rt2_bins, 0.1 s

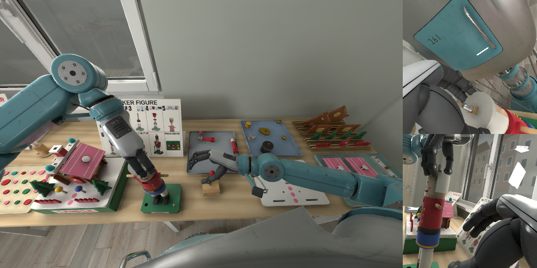R 310 -67 200, 1 76 -65, 72 44 53, 50, tips 15 14 124, 24 79 126, 7 79 125. L 327 85 308, -1 -3 -100, 86 51 -2, 48, tips 14 -15 124, 24 -78 126, 6 -77 126. Base. Head -16 48. Camera 111 -22 623, 64 -18 -74, -28 -96 0

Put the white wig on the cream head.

0 128 128 128 128 128 128 123 128 128 128 128 128 128 128 128 128 128 128 128 128 128 128 176 129 127 128 128 129 128 128 128 128 128 128 128 128 128
